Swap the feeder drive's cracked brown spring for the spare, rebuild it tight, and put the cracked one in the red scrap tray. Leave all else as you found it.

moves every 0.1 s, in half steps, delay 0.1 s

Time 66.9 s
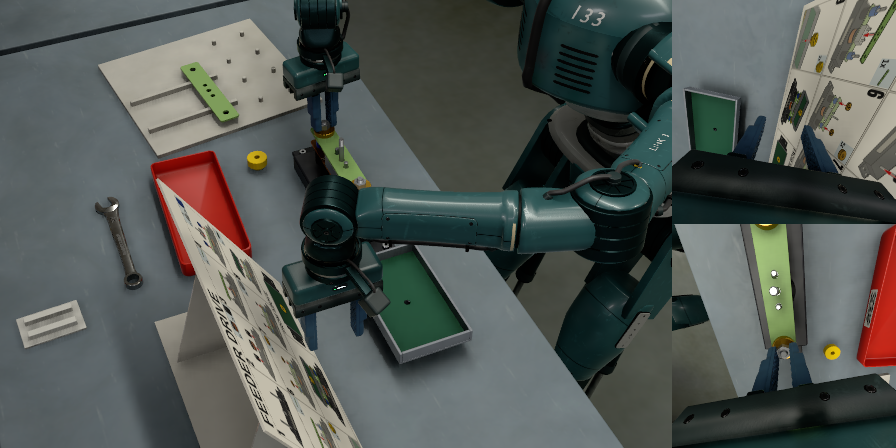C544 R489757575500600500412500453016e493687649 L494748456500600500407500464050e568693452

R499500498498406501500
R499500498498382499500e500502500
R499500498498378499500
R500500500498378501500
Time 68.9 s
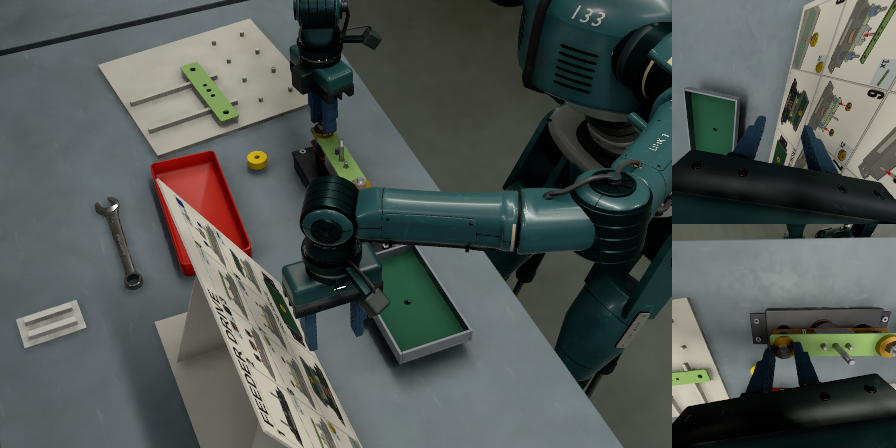C544 R488757575500600500536500407026e493688649 L494748456500600500407501464050e568693452

R500500500502620499500
R500500500502620499500
R500500500501620502500e501490498
R500500500501622502500
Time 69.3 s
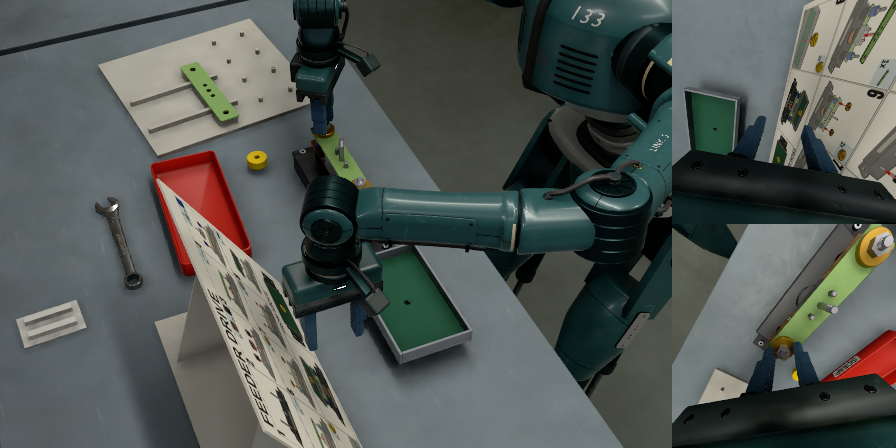C544 R489757575501600500452500412026e493687649 L493748456500600500407500464050e568693452

R500500500500620500500
R500500500500620500500
R500500500502620499500e499494498
R500500500502620499500
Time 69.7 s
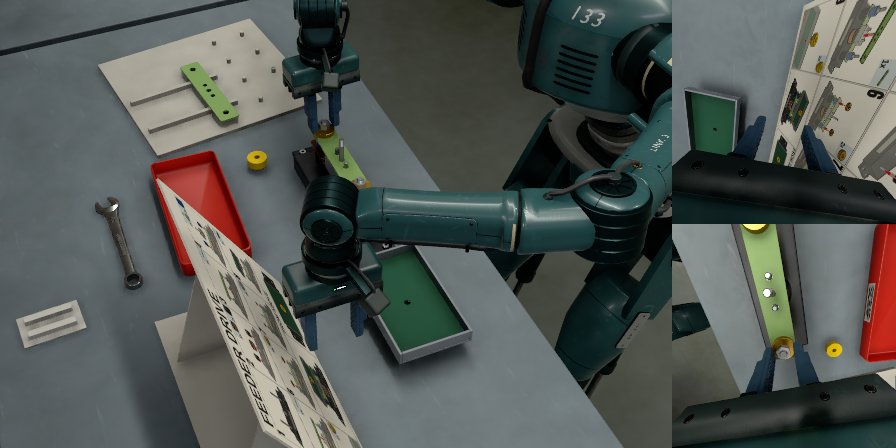C544 R489757575500600500402500481026e493687649 L493748456500600500407500464050e568693452

R500500500500620500500
R500500500500620500500e502492499
R500500500502620499500
R500500500502622501500
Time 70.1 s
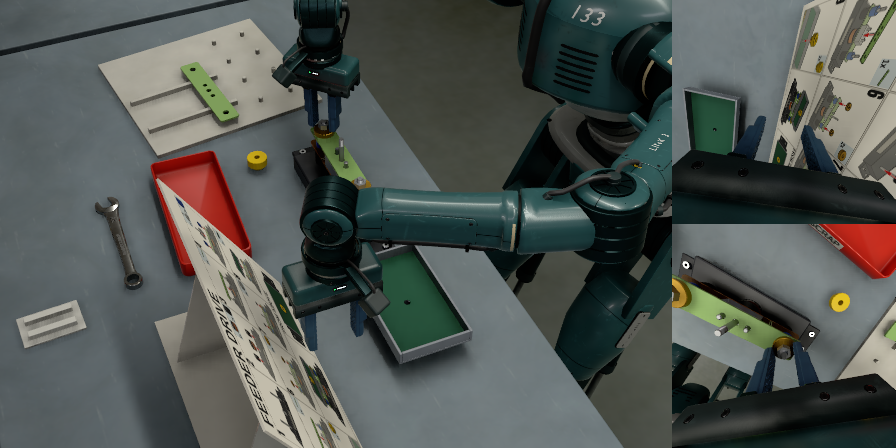C544 R489757575500600500422500563026e494685648 L493748456500600500407501464050e568693452

R500500500502620501500
R500500500500620500500e501492498
R500500500500620500500
R502500499502620499500
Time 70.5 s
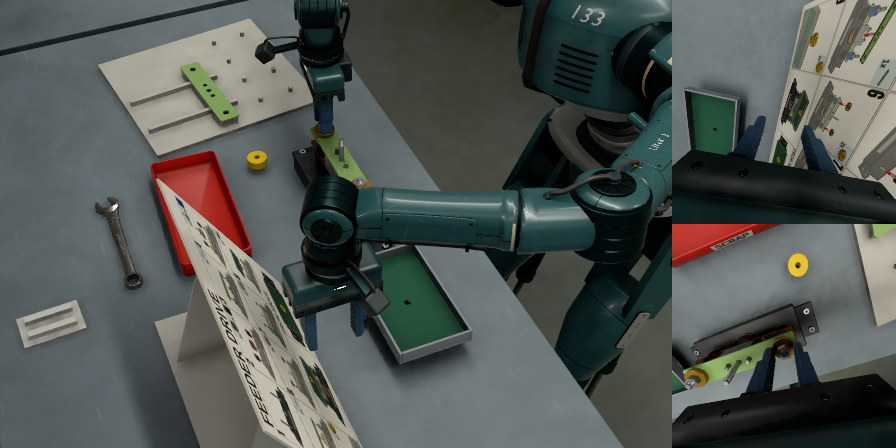C544 R488757575500600500498500600026e494684648 L493748456500600500407501464050e568693452

R500500500502620499500
R500500500502620499500e501490498
R500500500500612500474
R500498500500572500500
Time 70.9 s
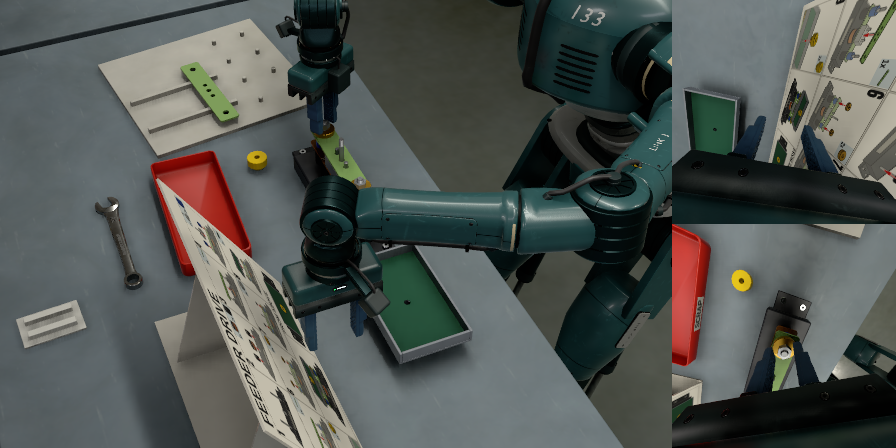C544 R489757575500600500575500566026e494683648 L493748456500600500407501464050e568693452

R500500500
hold
R500500500500500500500
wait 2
R500500500500450500500
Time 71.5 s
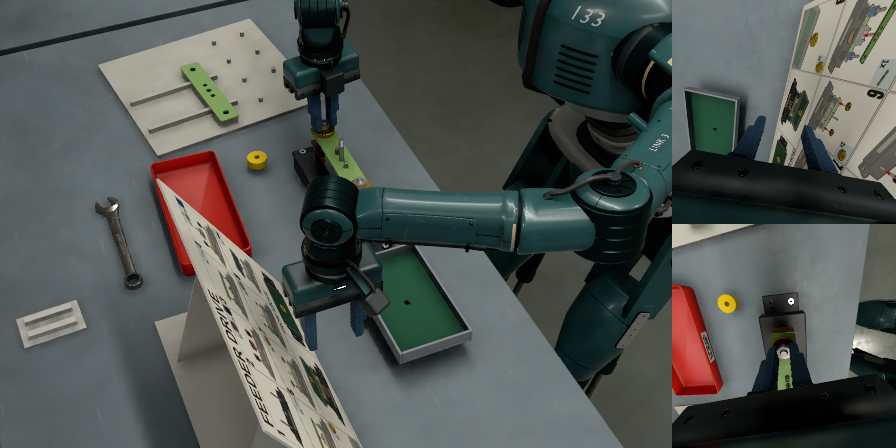C544 R489757575500600500588500548016e494683648 L493748456500600500407500464050e568693452

R500500500500400500500
R500500500500380500500e499502502
R500500500498378501500
R500500500498378501500
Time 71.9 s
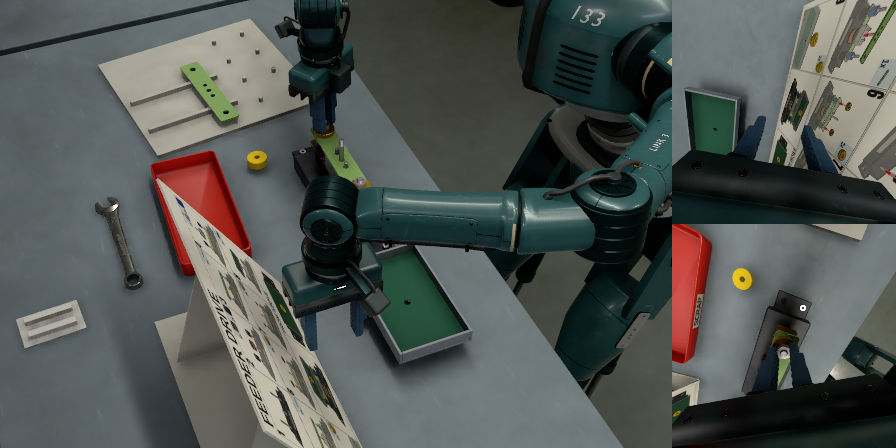C544 R489757575500600500538500592016e494684648 L493748456500600500407500464050e568693452

R500500500498378501500e501504502
R499500498498376501500
R499500498498376501500
R499500498498378499500e500504500
